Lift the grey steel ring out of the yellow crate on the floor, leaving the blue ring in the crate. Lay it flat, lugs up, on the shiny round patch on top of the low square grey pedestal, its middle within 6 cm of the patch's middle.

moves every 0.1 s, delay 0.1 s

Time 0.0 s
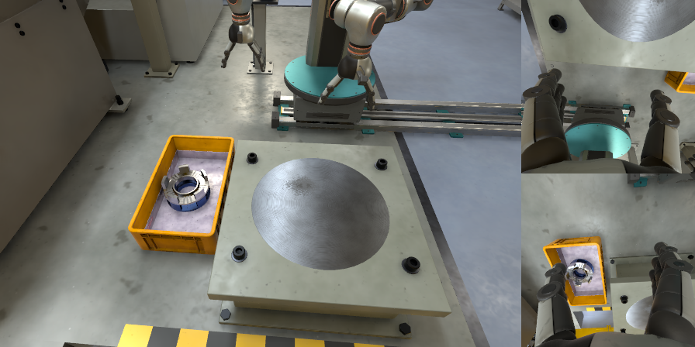C547 R479621503500600500600500493126t500425645i523574647m500574647r477574647e429532565 L561620440500600500400500507126t500576645i523426647m500426647r477426647e616565505

hold
Le504499497
Le510498491
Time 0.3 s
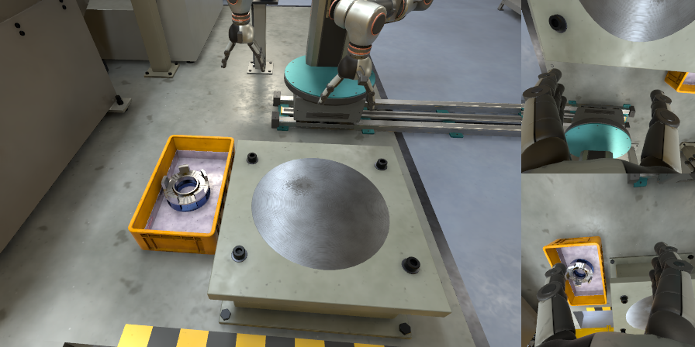C547 R479621503500600500600500493126t500425645i523574647m500574647r477574647e429532565 L561620440500600500400500507126t500576645i523426647m500426647r477426647e616565505

Le513497488
hold
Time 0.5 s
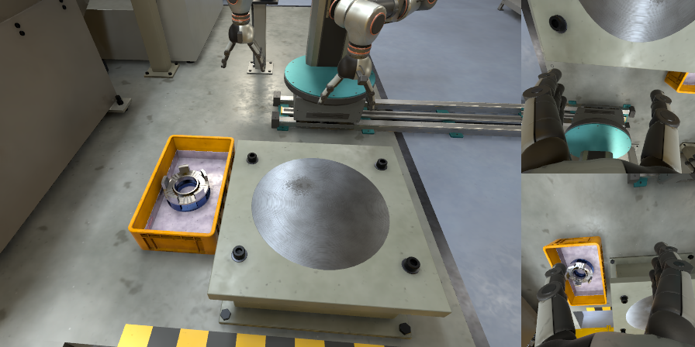C547 R479621503500600500600500493126t500425645i523574647m500574647r477574647e429532565 L561620439500600500400500507126t500576645i523426647m500426647r477426647e618564503

hold
hold
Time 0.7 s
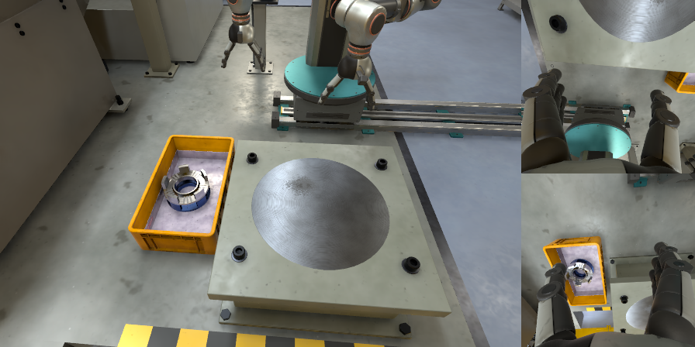C547 R479621503500600500600500493126t500425645i523574647m500574647r477574647e429532565 L561620439500600500400500507126t500576645i523426647m500426647r477426647e620564501

B500499502
B500496513
B500491529
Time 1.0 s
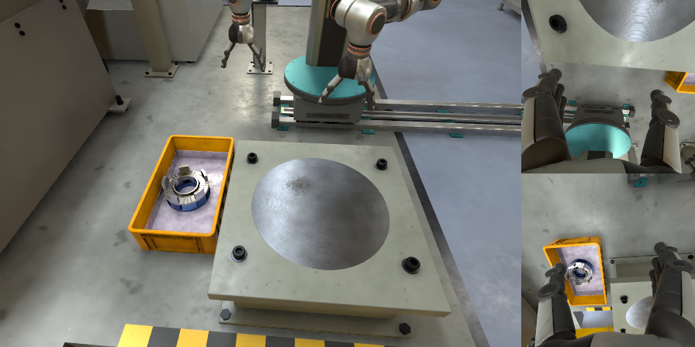C547 R479621502500600500600500493126t500425645i523574647m500574647r477574647e429532565 L561620439500600500400500507126t500576645i523426647m500426647r477426647e620564501

B500486546
B499482558
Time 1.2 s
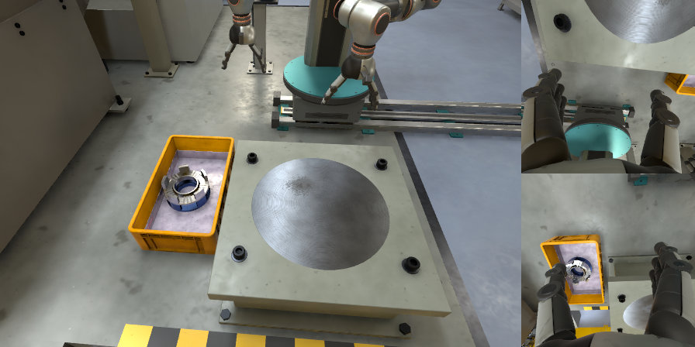C547 R480621499500600500600500497126t500425645i523574647m500574647r477574647e428532559 L565620439500600500400500503126t500576645i523426647m500426647r477426647e621564503

B498480563
B497480562
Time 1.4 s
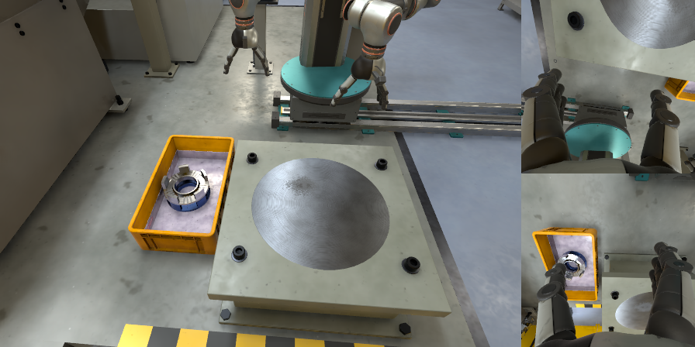C547 R483621491500600500600500506126t500425645i523574647m500574647r477574647e426532546 L573620439500600500400500494126t500576645i523426647m500426647r477426647e623564508

B497483556
B497487544
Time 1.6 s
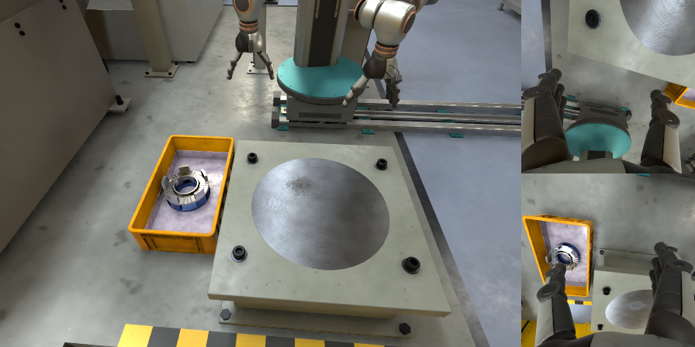C547 R487621483500600500599500516126t500425645i523574647m500574647r477574647e425532533 L581620440500600500401500485126t500576645i523426647m500426647r477426647e624564513

B498492527
hold
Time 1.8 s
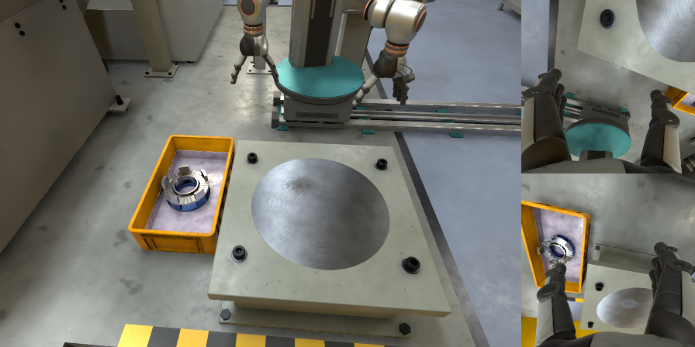C547 R490621478500600500597500523126t500425645i523574647m500574647r477574647e425532523 L588620441500600500403500477126t500576645i523426647m500426647r477426647e626564518

hold
hold
